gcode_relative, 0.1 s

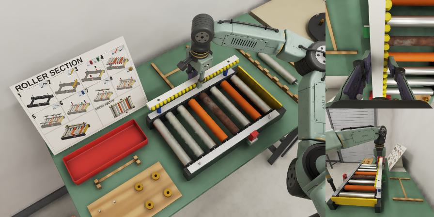R 725 33 1000, 0 0 -100, -100 -1 0, 34. Base. Camera 236 486 1815, 46 -29 -84, -55 -84 -2

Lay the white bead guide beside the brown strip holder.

G91 G1 X0.2 Y-0.2 Z2.6 A0.0 B0.0 C0.0 S19.8
